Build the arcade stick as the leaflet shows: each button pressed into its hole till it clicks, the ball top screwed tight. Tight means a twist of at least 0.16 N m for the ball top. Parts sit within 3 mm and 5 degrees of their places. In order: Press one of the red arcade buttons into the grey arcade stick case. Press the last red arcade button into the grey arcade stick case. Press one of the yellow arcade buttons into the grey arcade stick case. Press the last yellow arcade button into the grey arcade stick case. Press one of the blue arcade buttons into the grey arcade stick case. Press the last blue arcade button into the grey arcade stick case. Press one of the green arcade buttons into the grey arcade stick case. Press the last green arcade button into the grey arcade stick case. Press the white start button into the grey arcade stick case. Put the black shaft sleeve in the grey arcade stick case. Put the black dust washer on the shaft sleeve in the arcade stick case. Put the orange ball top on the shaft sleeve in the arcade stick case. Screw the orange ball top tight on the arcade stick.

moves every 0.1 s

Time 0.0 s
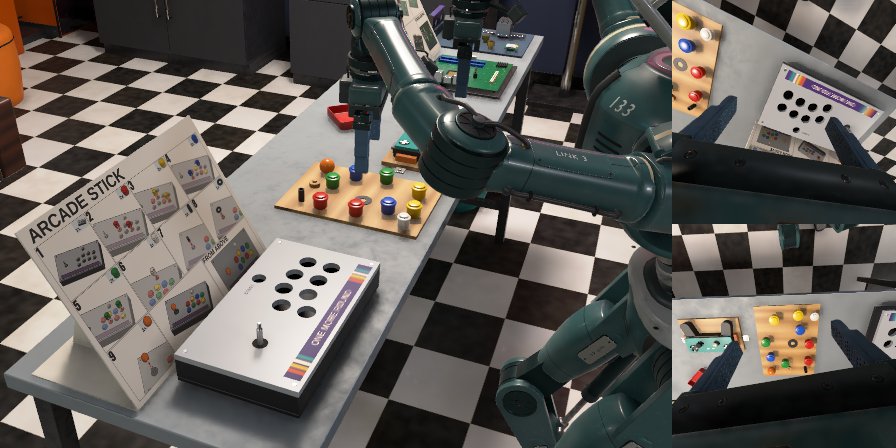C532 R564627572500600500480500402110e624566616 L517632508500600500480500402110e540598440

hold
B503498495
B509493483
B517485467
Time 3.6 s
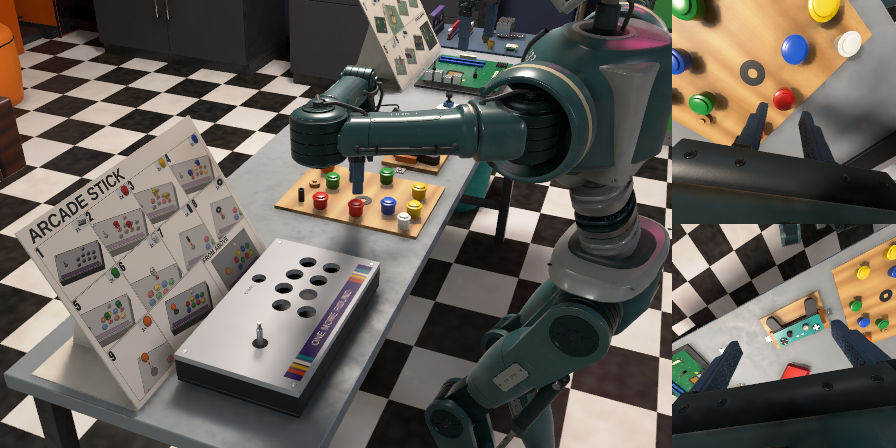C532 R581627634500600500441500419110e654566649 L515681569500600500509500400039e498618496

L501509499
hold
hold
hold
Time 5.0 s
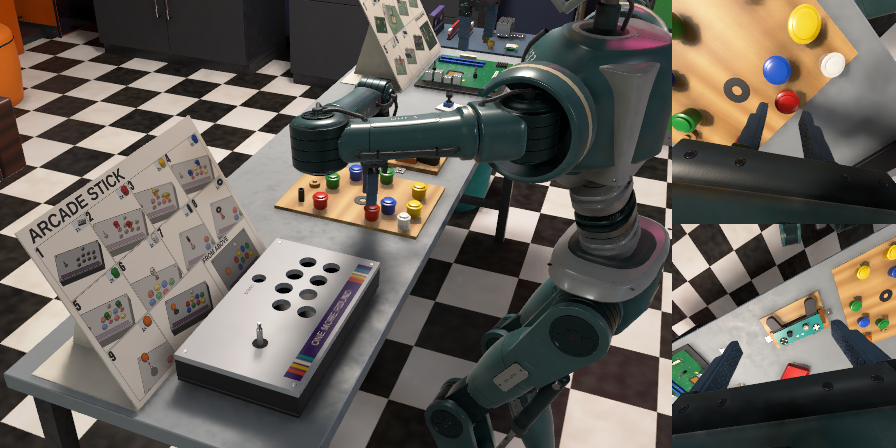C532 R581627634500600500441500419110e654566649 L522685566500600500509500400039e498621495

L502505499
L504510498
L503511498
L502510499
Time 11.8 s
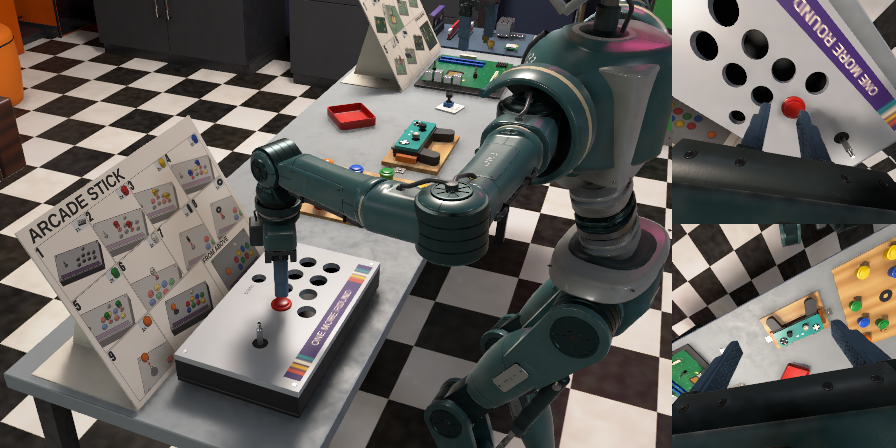C532 R581627634500600500441500419110e654566649 L483677484500600500509500400038e537616431

L507492551
L508498557
L508500557
L509501559
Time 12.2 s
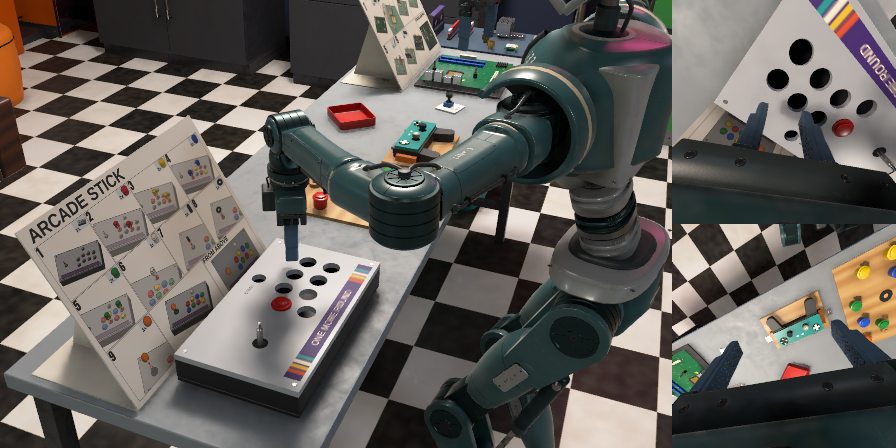C532 R581627634500600500441500419110e654566649 L486676504500600499509499400039e524617440

L509502560
L509502559e466501539
L509501557e469500541
L509501556e472500544
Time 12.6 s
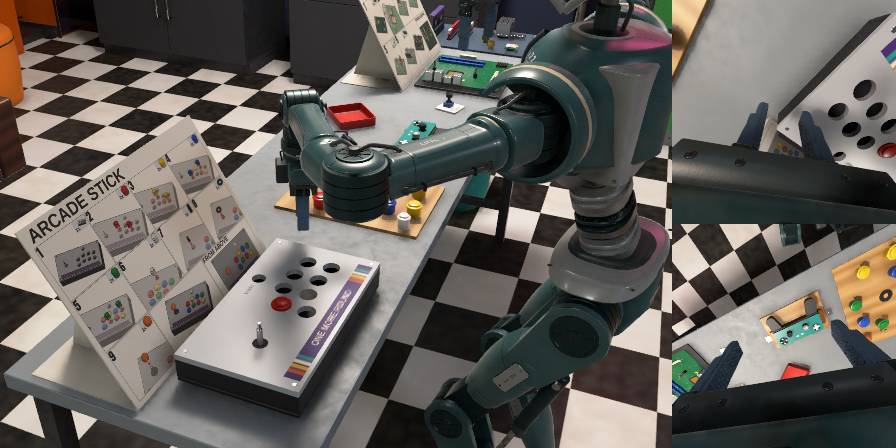C532 R581627634500600500441500419110e654566649 L490676532500600499509499400039e510617457

L510502556e475502547
L509502556e478501551
L508502556
L507501556
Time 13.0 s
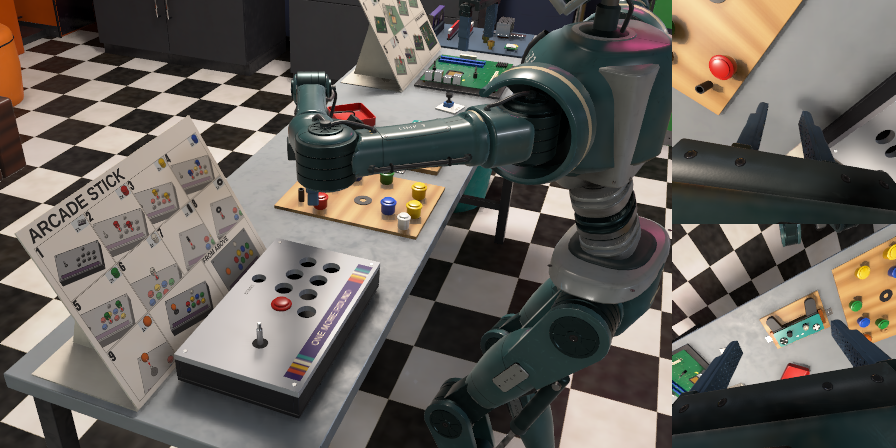C532 R581627634500600500441500419110e654566649 L494677555500600499509499400039e500618478

L507504554
L506513549
L505519541
L504518528
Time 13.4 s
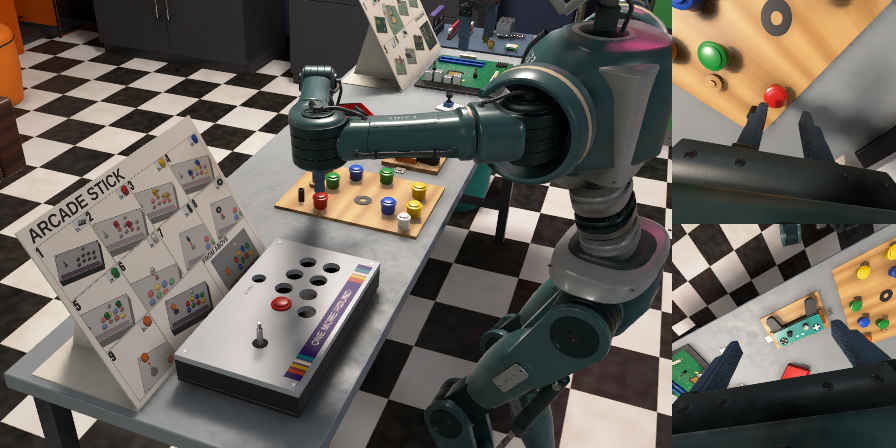C532 R581627634500600500441500419110e654566649 L497683574500600499509499400039e498621498

L502512515
hold
hold
L499500500
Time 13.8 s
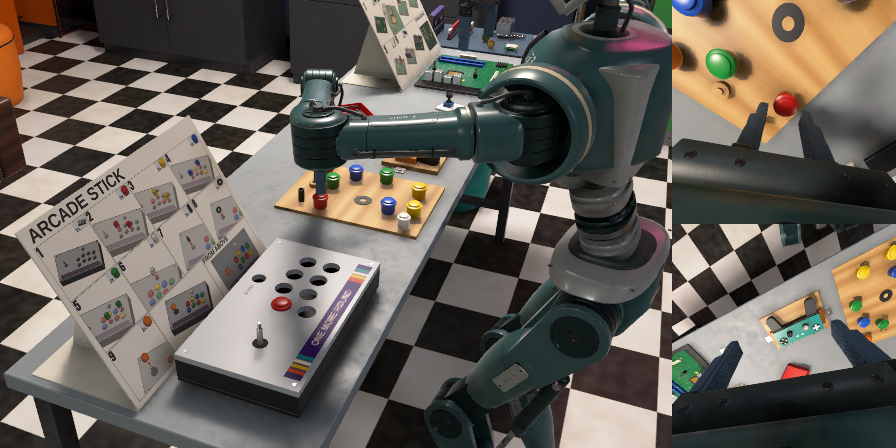C532 R581627634500600500441500419110e654566649 L497685577500600499509499400039e498623502

hold
L500500500
L500502499
L501508498
L501512498
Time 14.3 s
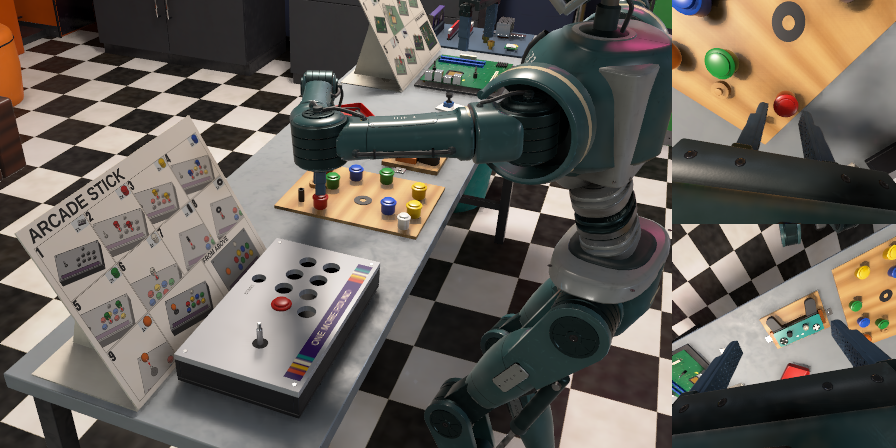C532 R581627634500600500441500419110e654566649 L497685577500600500509500400039e498623502

L501511498
L501508499
hold
hold
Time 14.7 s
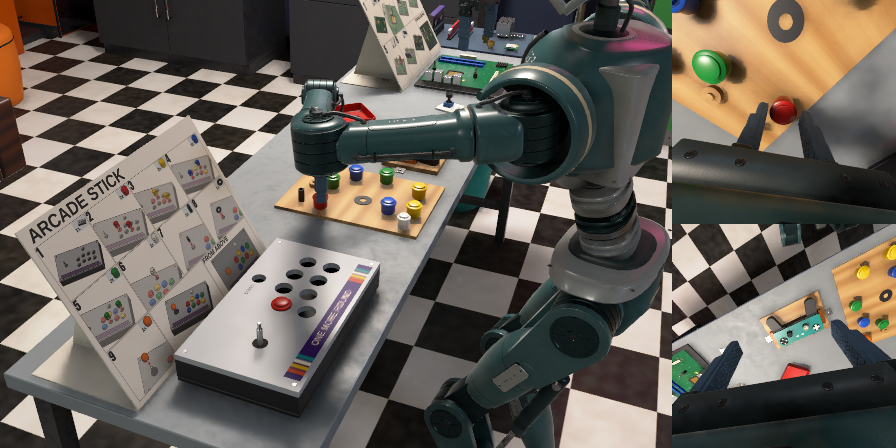C532 R581627634500600500441500419110e654566649 L498690576500600499509499400039e498625502

L500500500500500500461
hold
hold
hold
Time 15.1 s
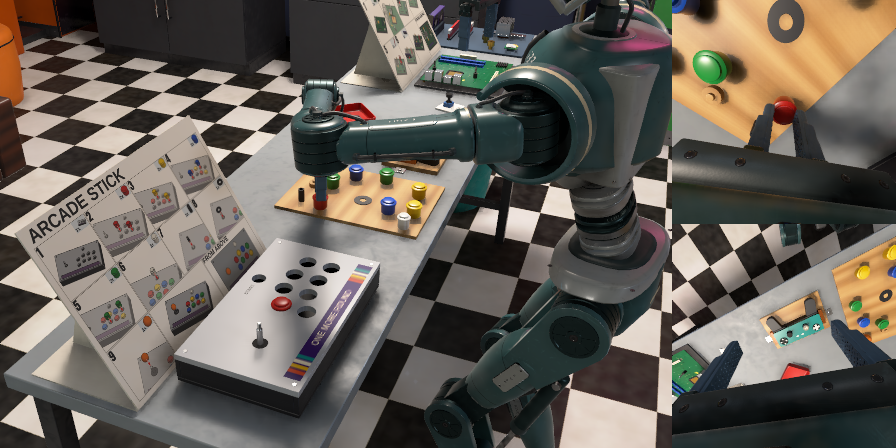C532 R581627634500600500441500419110e654566649 L498689576500600500509500400024e498625502

hold
hold
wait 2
L500486500
L501471498
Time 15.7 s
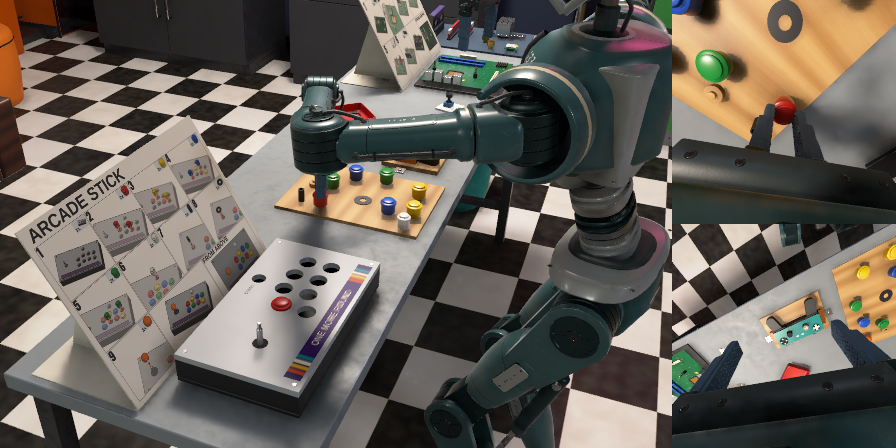C532 R581627634500600500441500419110e654566649 L497686576500600500509500400023e498624502

L501459488
L501459474
L500472459
L500488448
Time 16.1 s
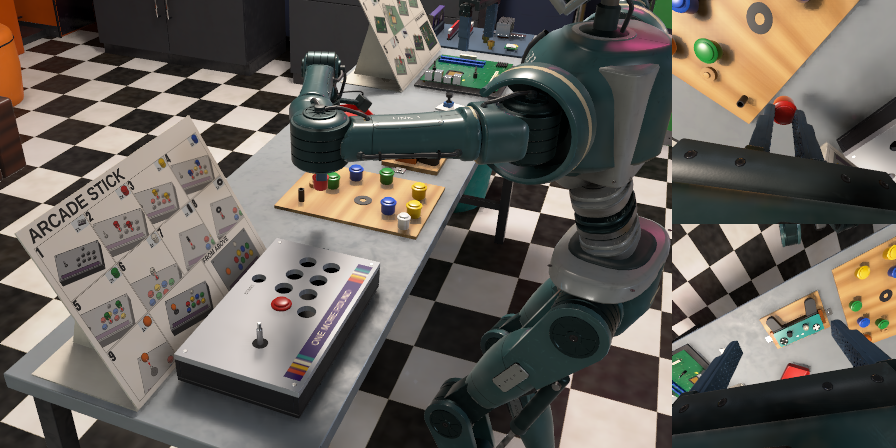C532 R581627634500600500441500419110e654566649 L498672563500600500509500400023e498618491

L501498442
L501500442e515496444
L501501442
L500501442
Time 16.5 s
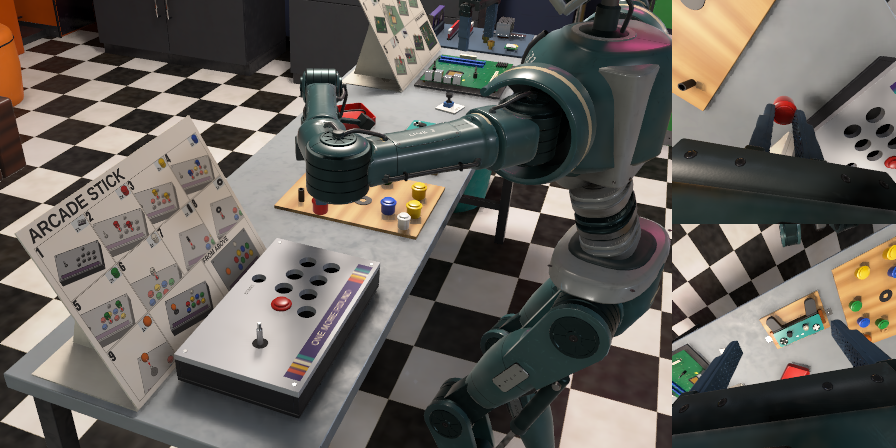C532 R581627634500600500441500419110e654566649 L498672542500600500509500400023e504616467

L499501442
L499500443
L499500443
L499500443
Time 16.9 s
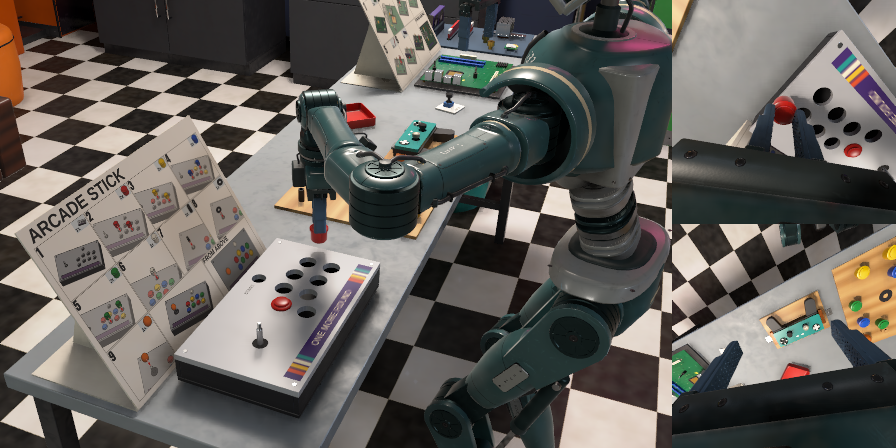C532 R581627634500600500441500419110e654566649 L497672515500600500509500400023e518617446

L499501445
L499502451
L500506464
L500508478
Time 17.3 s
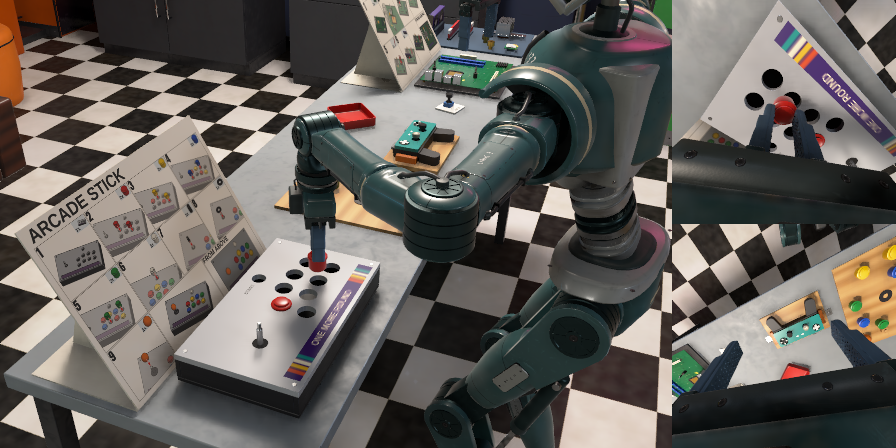C532 R581627634500600500441500419110e654566649 L497674497500600500509500400023e534616433

L500506489
hold
hold
hold
L501504501
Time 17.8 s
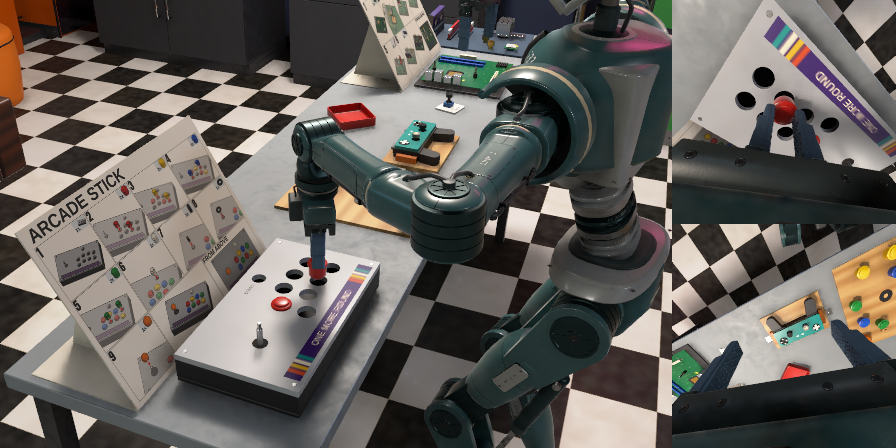C532 R581627634500600500441500419110e654566649 L497675495500600499509499400023e536616432

L502508501
L502510500
L501510500
L501512500
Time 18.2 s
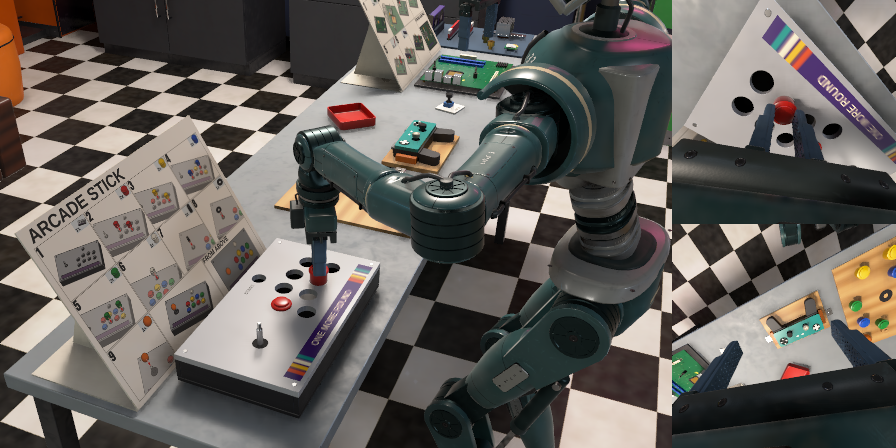C532 R581627634500600500441500419110e654566649 L498679495500600499509499400023e536615432

L501516500
L501516500
L502513500
L501505500
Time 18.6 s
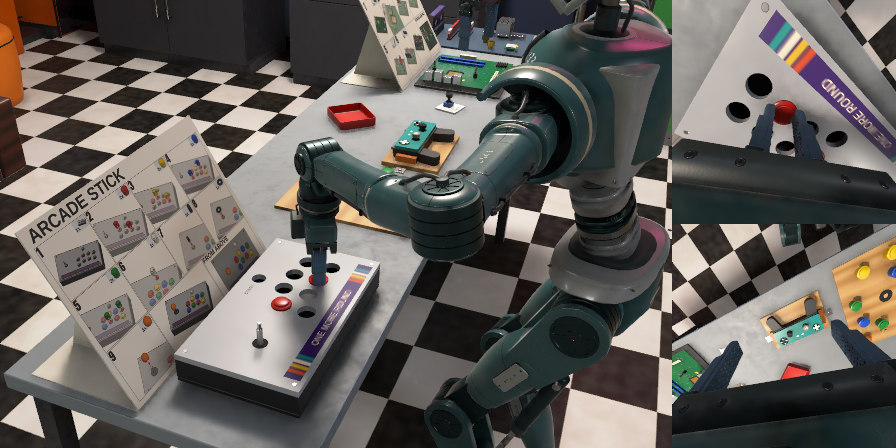C532 R581627634500600500441500419110e654566649 L498683495499600499510499400023e535615432

L502501500
hold
hold
hold
L500500500500500500500
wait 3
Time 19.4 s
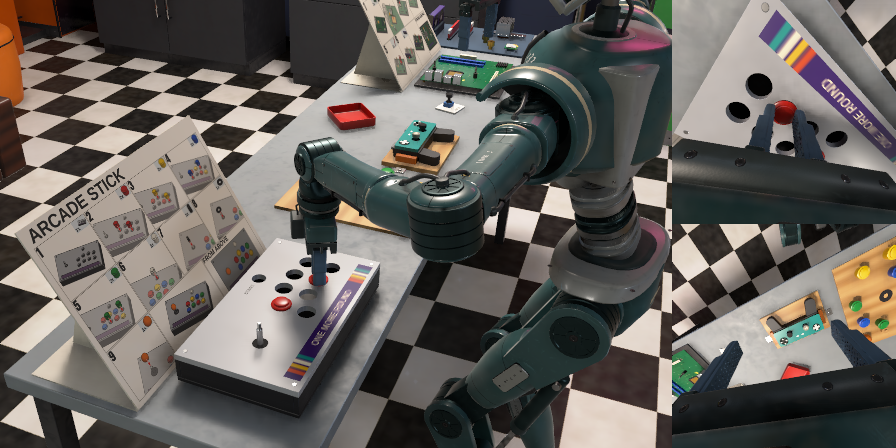C532 R581627634500600500441500419110e654566649 L498683495499600499510499400023e536615432

L500500500500500500514
L500500500500500500507
hold
hold
L502495502
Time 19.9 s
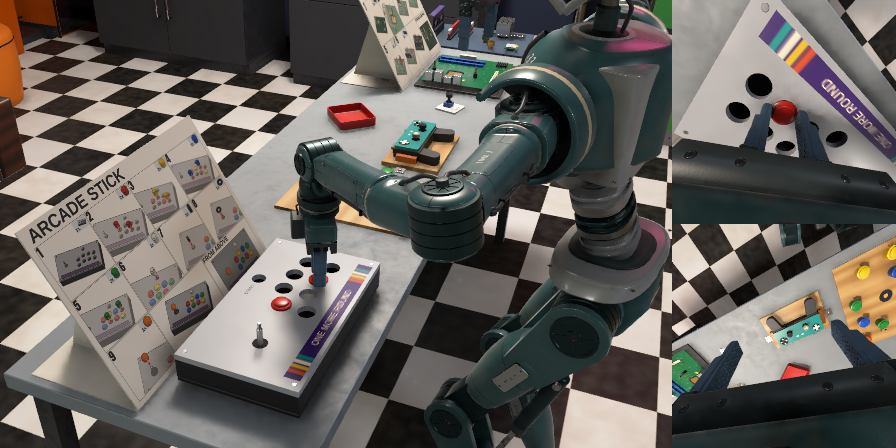C532 R581627634500600500441500419110e654566649 L498683495499600499510499400030e535615432

L504484506
L510477515500500499509
L520483529
L528492541
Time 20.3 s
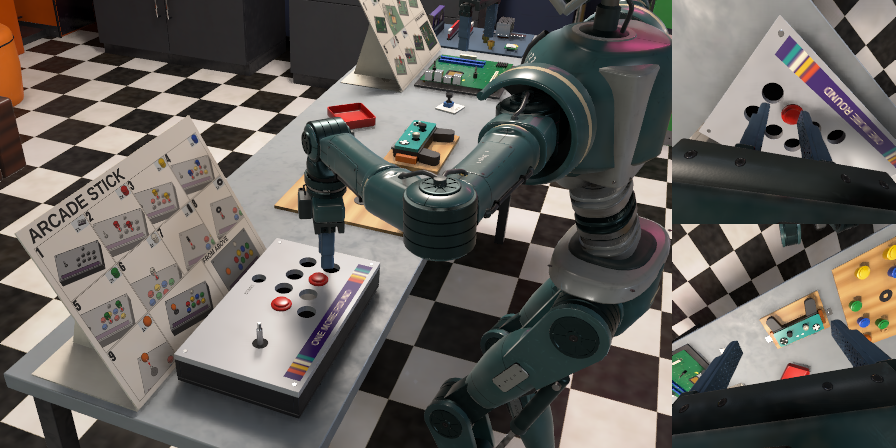C532 R581627634500600500441500419110e654566649 L502676502500600499510499400039e533616434

L530498546500500500500
L530500547
L530502548
L531503548e460506545
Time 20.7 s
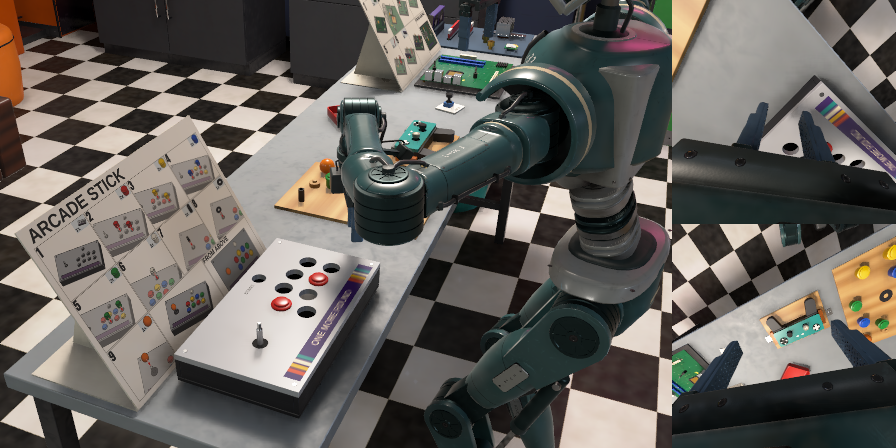C532 R581627634500600500441500419110e654566649 L515676521500600499510499400039e518618447

L531502548e462506552
L530501549e465506560
L531502550e469507565
L531503551e475506570
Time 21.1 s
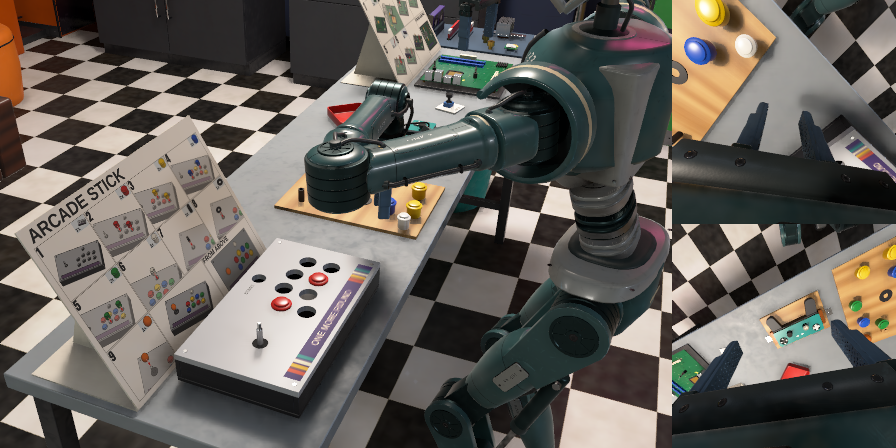C532 R581627634500600500441500419110e654566649 L528677542500600499510499400039e503621471

L532503550e482507570
L531505548e490507568
L529513543e497510561
L524518535
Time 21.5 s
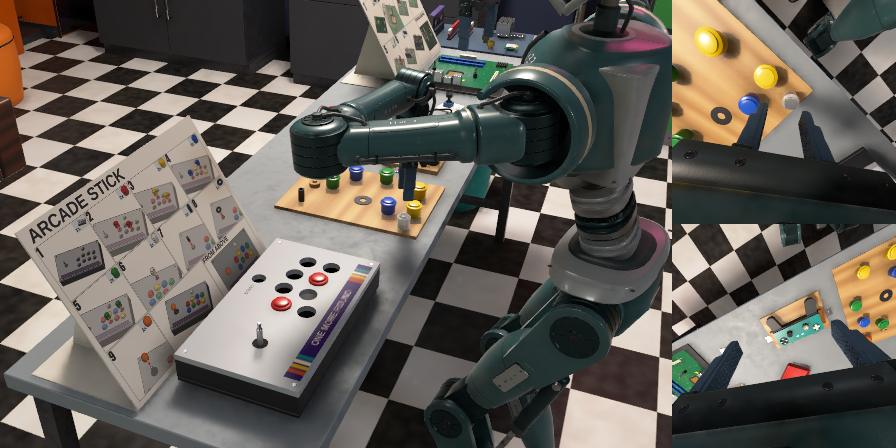C532 R581627634500600500441500419110e654566649 L541680561500600499510499400039e498624500

L516517523
L508513513
L503507505
hold
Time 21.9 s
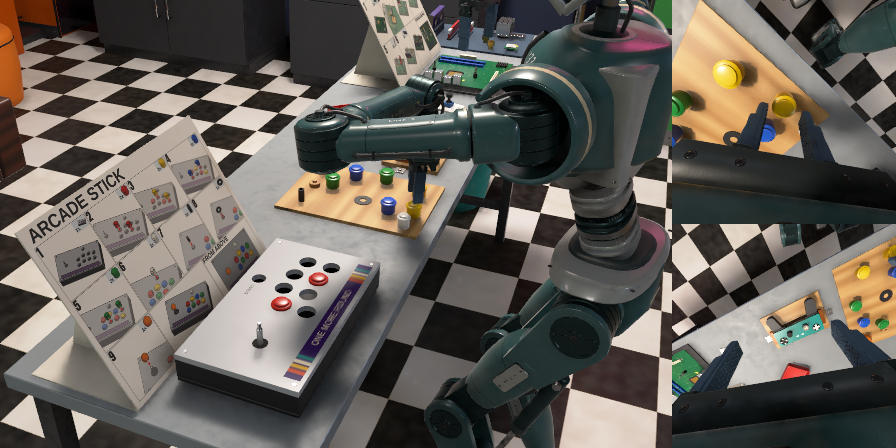C532 R581627634500600500441500419110e654566649 L545685568500600499510499400039e499628509

hold
L499505500
L499511499
L499512499
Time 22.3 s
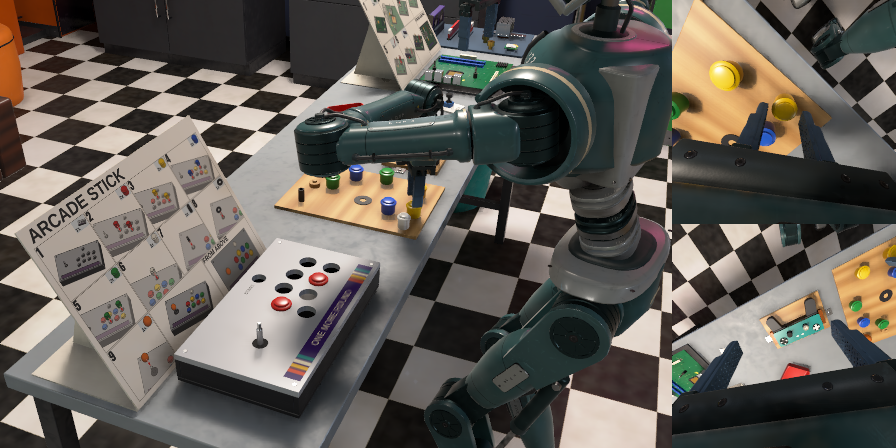C532 R581627634500600500441500419110e654566649 L545687568500600499510499400039e499629509

L499509499
L499505499
hold
hold
L500500500500500500461
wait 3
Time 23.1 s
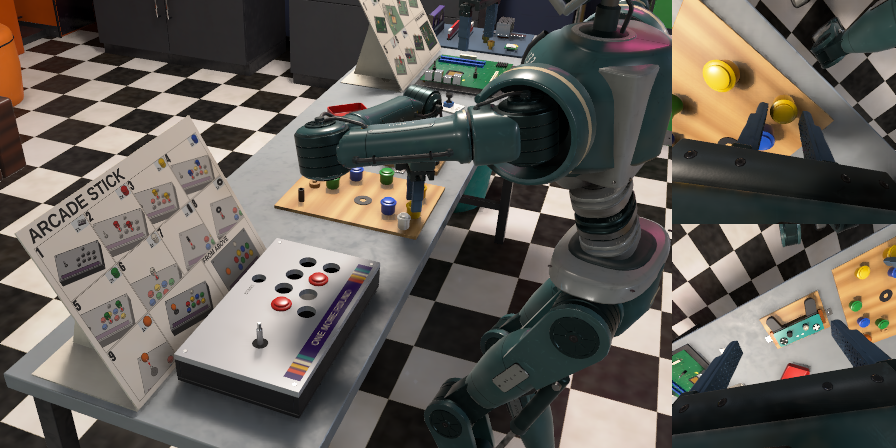C532 R581627634500600500441500419110e654566649 L545690568500600499510499400039e499630508

hold
hold
hold
hold
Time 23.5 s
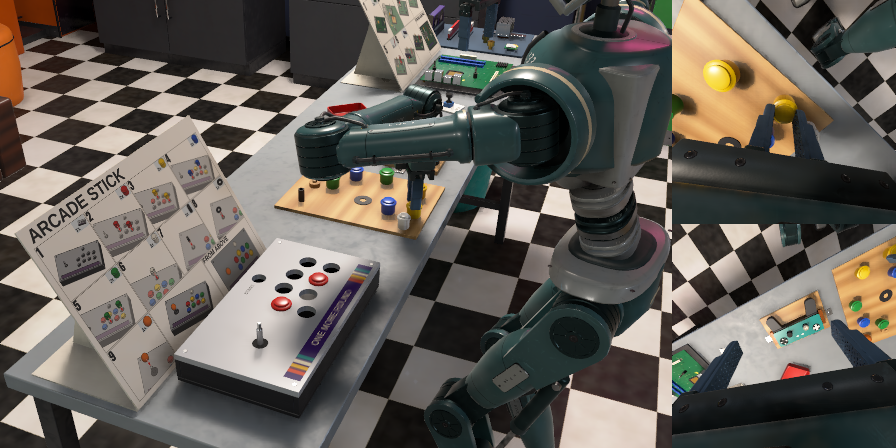C532 R581627634500600500441500419110e654566649 L545689568500600499510499400023e499630508

hold
hold
L500488500
L499474499
L494462492
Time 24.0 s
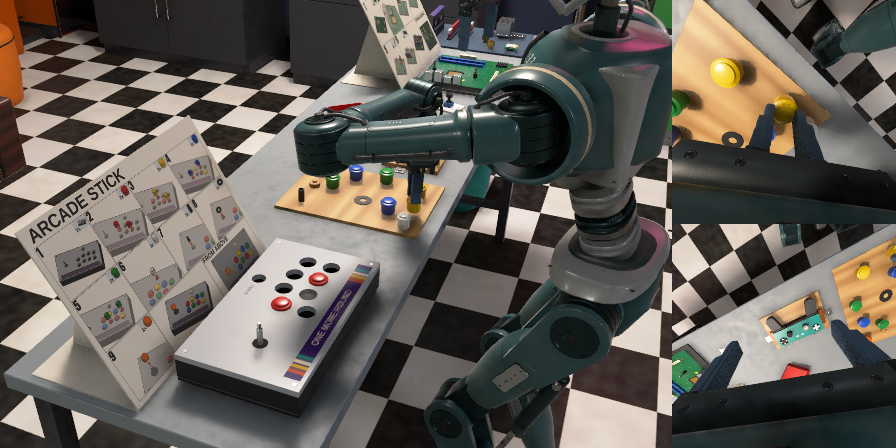C532 R581627634500600500441500419110e654566649 L545684568500600500510500400023e499627508

L487459483
L477471470
L470487461
L467498457
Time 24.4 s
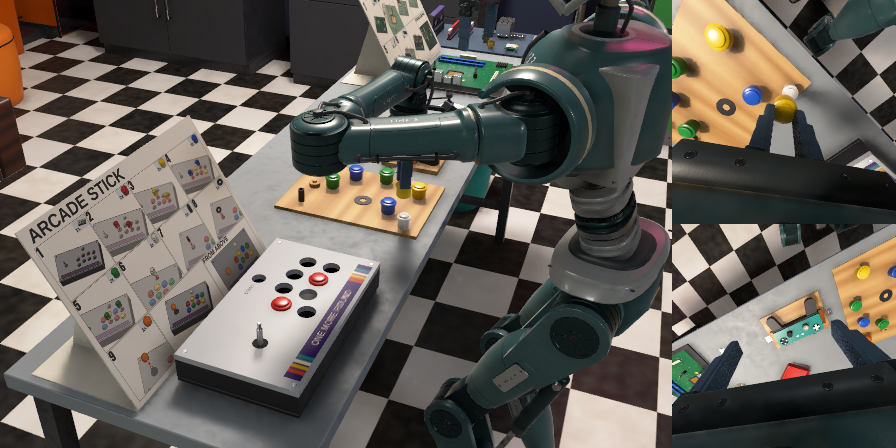C532 R581627634500600500441500419110e654566649 L538673559500600500510500400023e498621492

L466501456
L465500457
L465499458
L465499458
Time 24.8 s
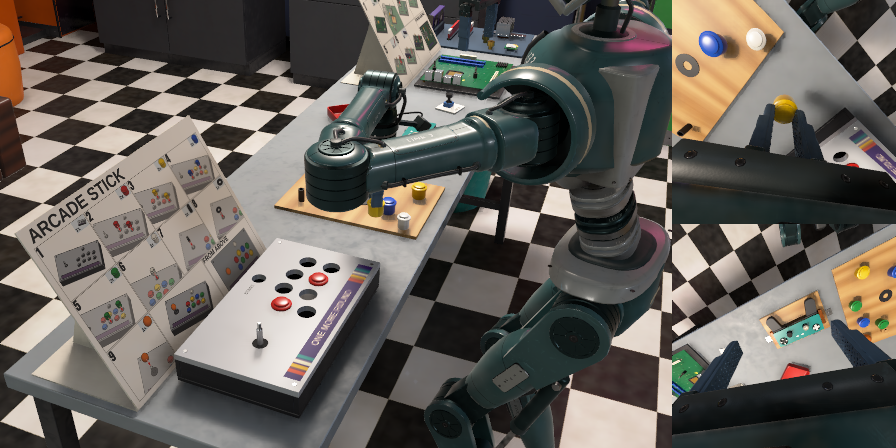C532 R581627634500600500441500419110e654566649 L521672539500600500510500400023e505620465

L465500458
L466500457
L466500457
L466499456
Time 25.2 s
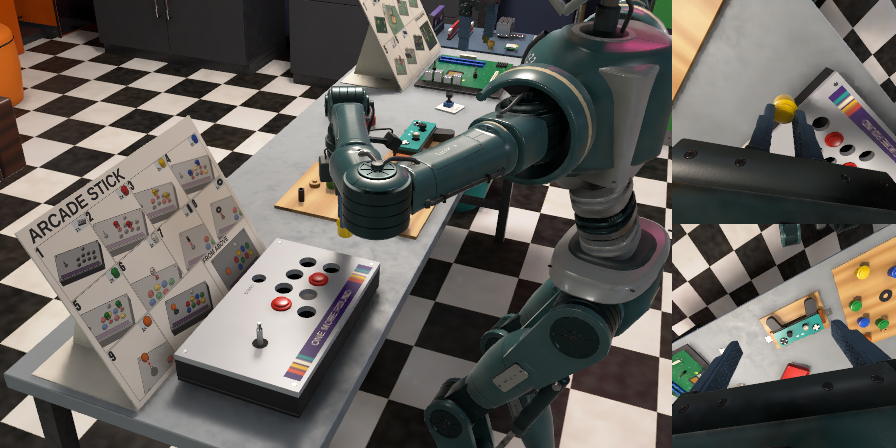C532 R581627634500600500441500419110e654566649 L507672521500600500510500400023e518618446

L465499456
L464500456
L464501456
L468501458
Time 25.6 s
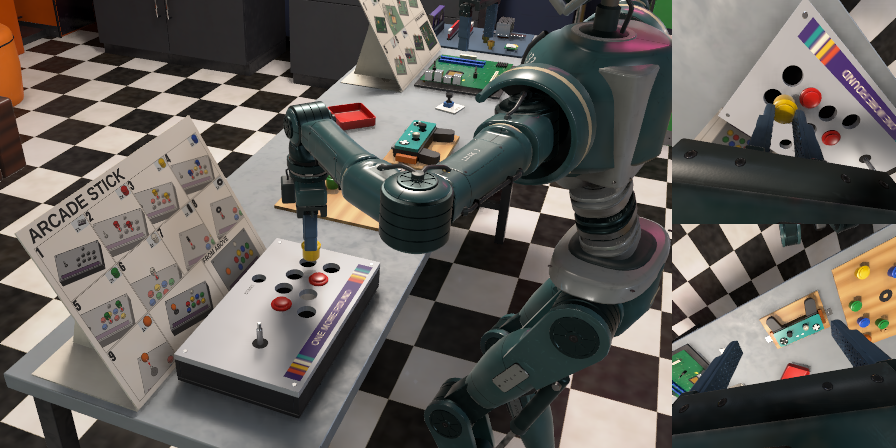C532 R581627634500600500441500419110e654566649 L494672504500600500510500400023e528616437

L473502462
L481505473
L488508484
L495506493
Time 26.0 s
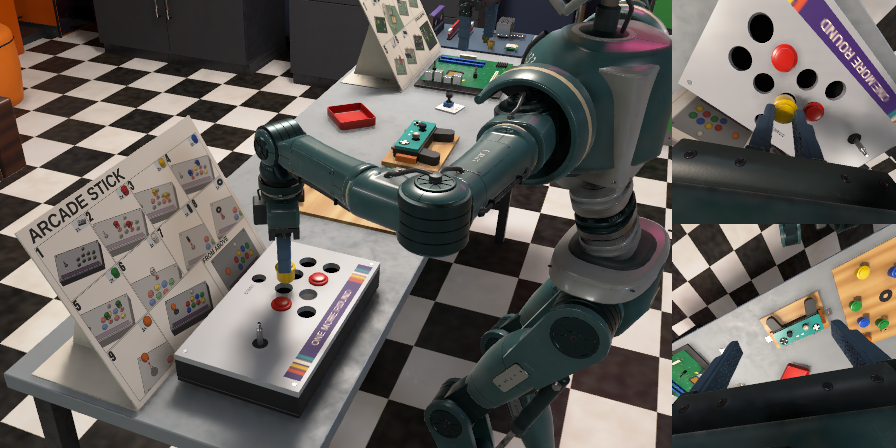C532 R581627634500600500441500419110e654566649 L484674491500600500510500400023e532615434

hold
hold
hold
L500505500
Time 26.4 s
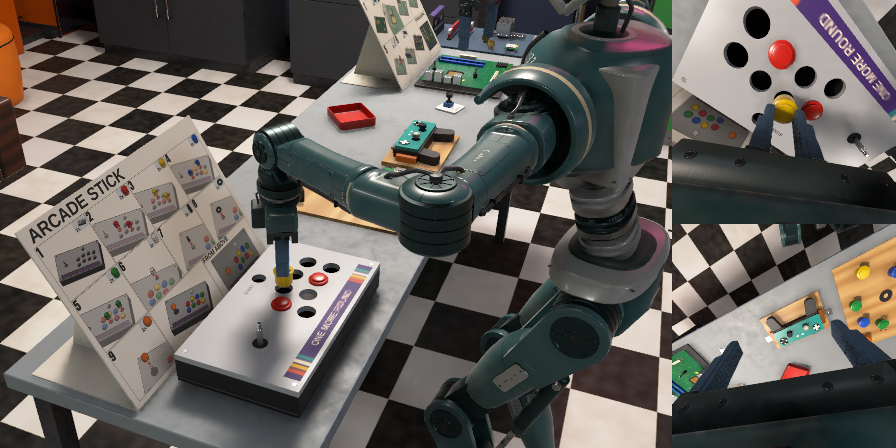C532 R581627634500600500441500419110e654566649 L483675490500600499510499400023e532615434

L500510500
L500511500
L500509501
L500511501
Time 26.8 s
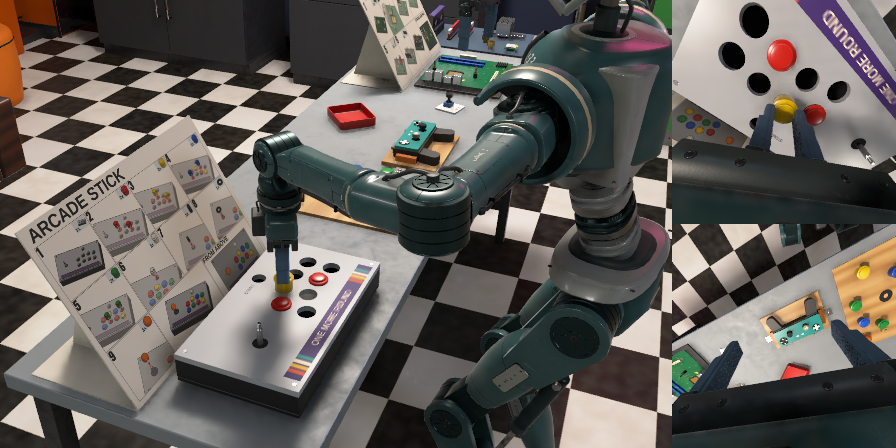C532 R581627634500600500441500419110e654566649 L483679490500600499510499400023e532615434

L500514500
L500515500
L500512500
L500505500
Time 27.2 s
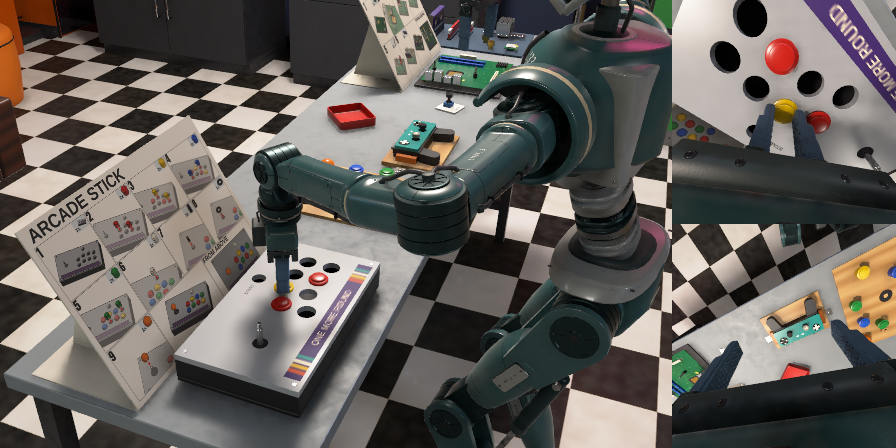C532 R581627634500600500441500419110e654566649 L483683490500600500510500400023e531615434

L500501500
L500500500
hold
hold
L500500500500500500514
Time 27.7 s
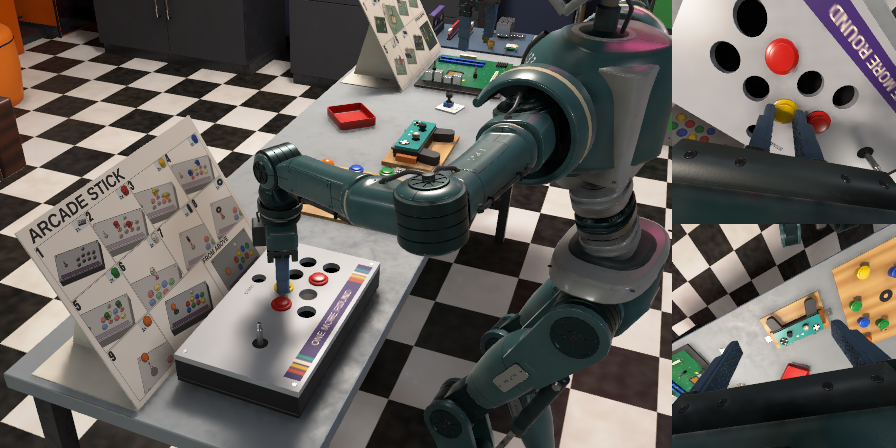C532 R581627634500600500441500419110e654566649 L483683490500600499510499400023e532615434

L500500500500500500507
hold
hold
L501494502
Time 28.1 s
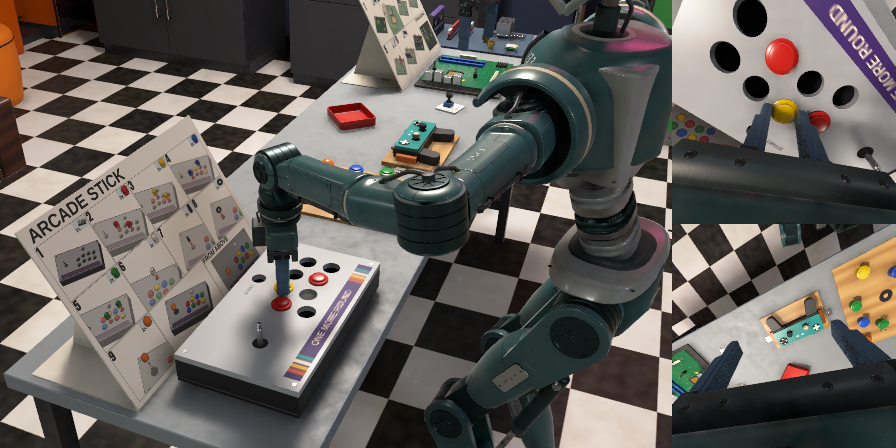C532 R581627634500600500441500419110e654566649 L483683490500600499510499400030e532615434

L503483506
L510478516500500500509
L521483530
L529492542
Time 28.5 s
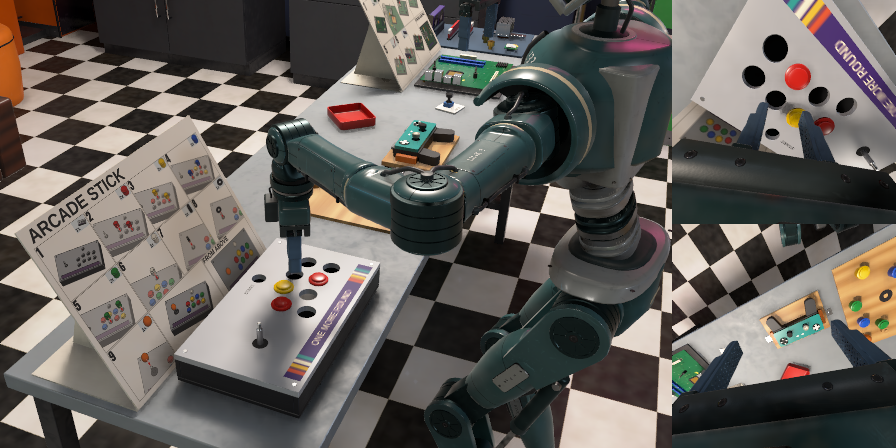C532 R581627634500600500441500419110e654566649 L487676496500600499510499400039e530615435

L531498546
L531501547
L530502546
L531502546
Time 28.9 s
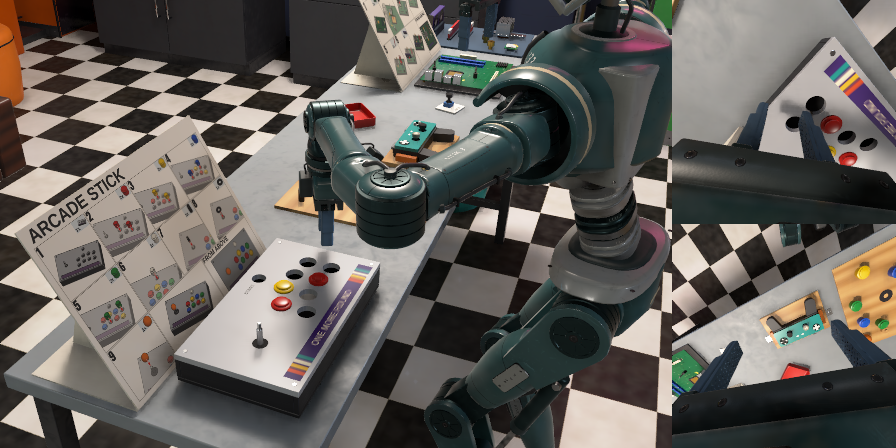C532 R581627634500600500441500419110e654566649 L500676516500600499510499400039e520618444

L532501546
L532501546e470507539
L531501546
L532501546
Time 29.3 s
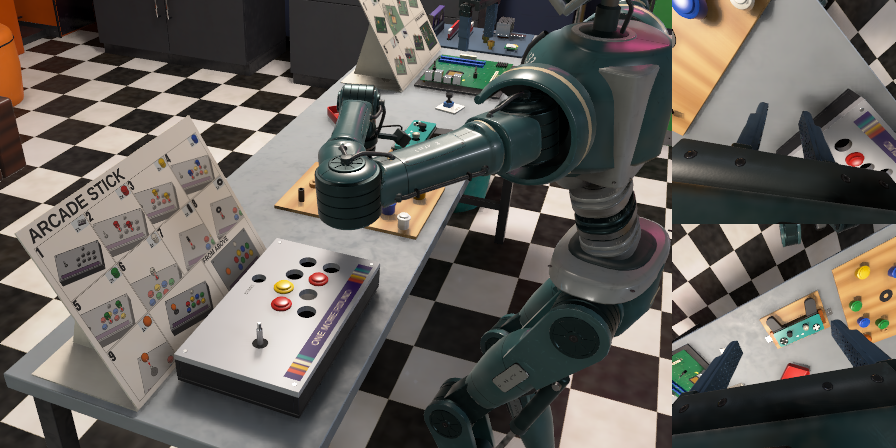C532 R581627634500600500441500419110e654566649 L515676537500600499510499400039e508622461

L534501546
L534501546
L532501547
L530501547
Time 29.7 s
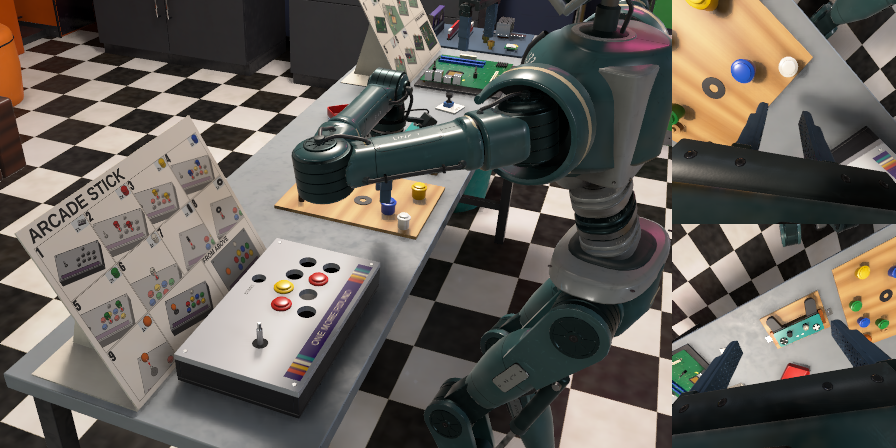C532 R581627634500600500441500419110e654566649 L529677557500600499510499400039e499627485

L528499546
L529499546
L530502546e505501558
L529508544
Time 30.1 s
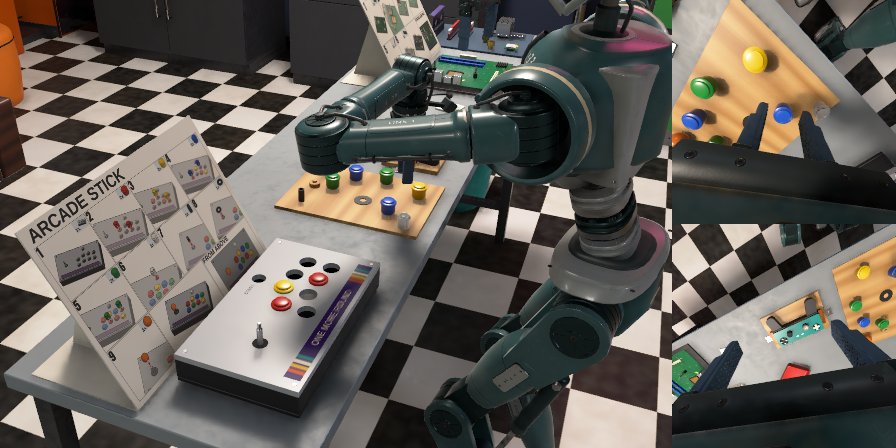C532 R581627634500600500441500419110e654566649 L542677576500600499510499400039e500629511

L527515540
L521518531
L514516520
L507510510
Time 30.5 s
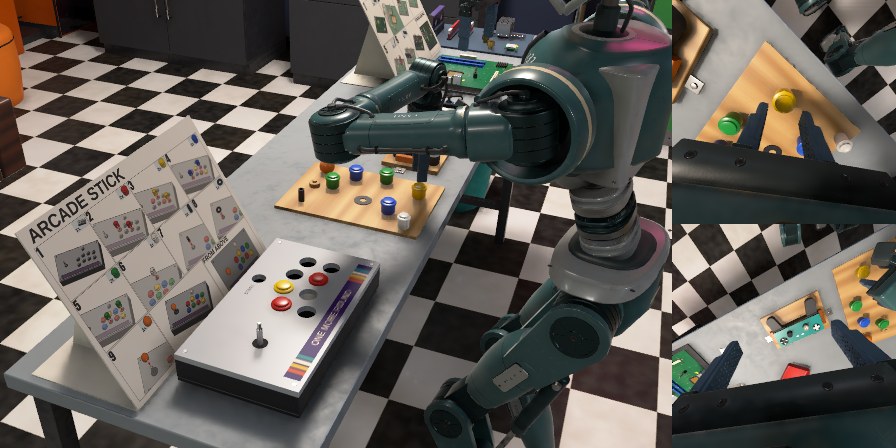C532 R581627634500600500441500419110e654566649 L550684587500600499510499400039e505632527

L503505503
hold
hold
hold
L499506499
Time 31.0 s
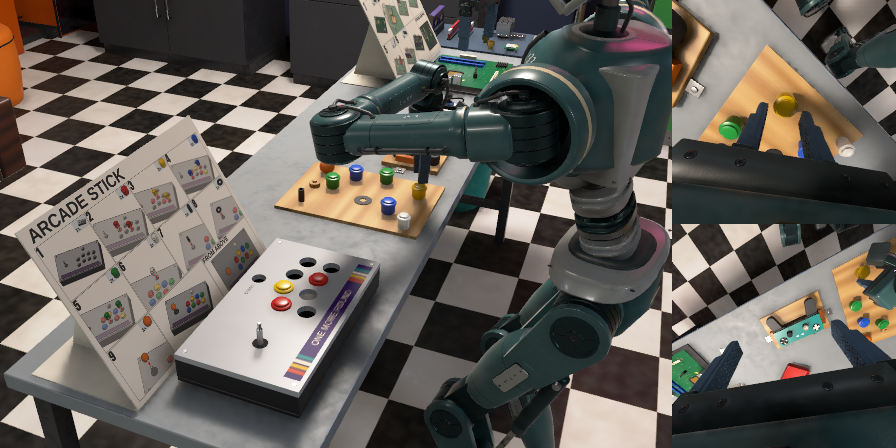C532 R581627634500600500441500419110e654566649 L550684588500600499510499400039e505633528

L498512499
L498513498
L499509498
L500505499
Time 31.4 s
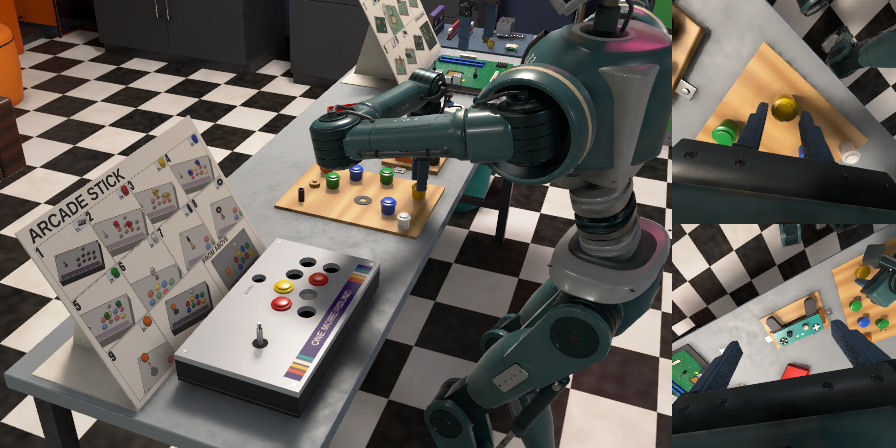C532 R581627634500600500441500419110e654566649 L550689587500600499510499400039e505635527

hold
hold
L500500500500500500461
hold
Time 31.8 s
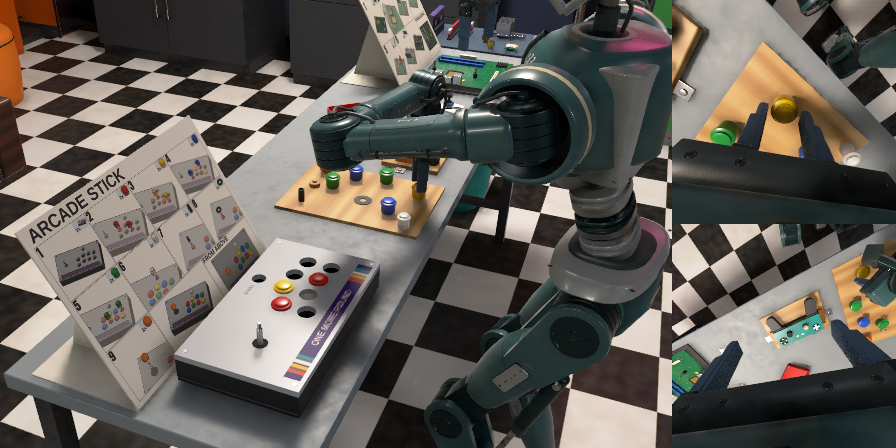C532 R581627634500600500441500419110e654566649 L550689587500600499510499400035e505635527

hold
hold
hold
hold
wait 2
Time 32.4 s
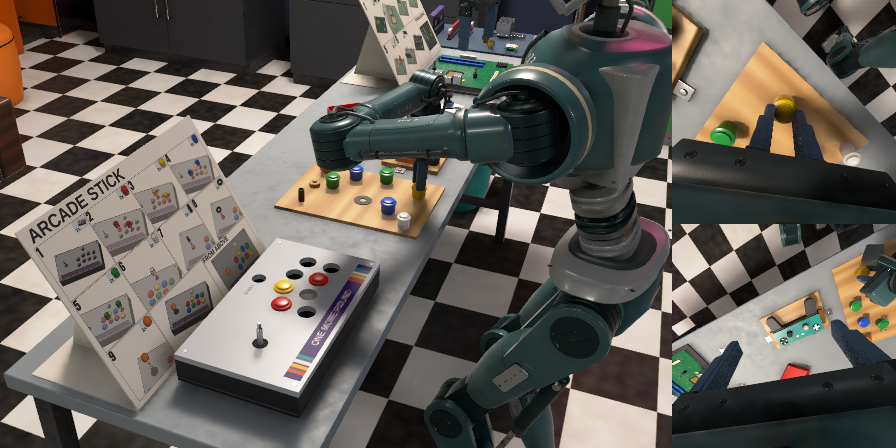C532 R581627634500600500441500419110e654566649 L550689587500600499510499400023e505635527

L500488500
L499475498
L495464492
L490461483
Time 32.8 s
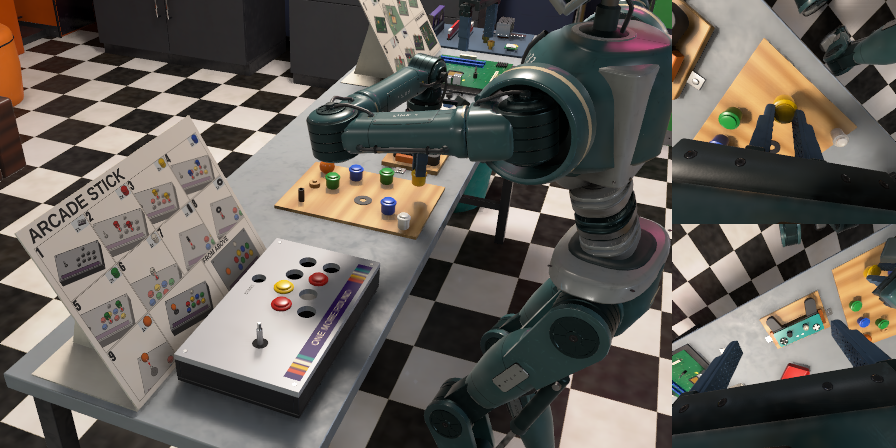C532 R581627634500600500441500419110e654566649 L549681586500600500510500400023e504631526

L483471469
L477485457
L474496453
L474499453
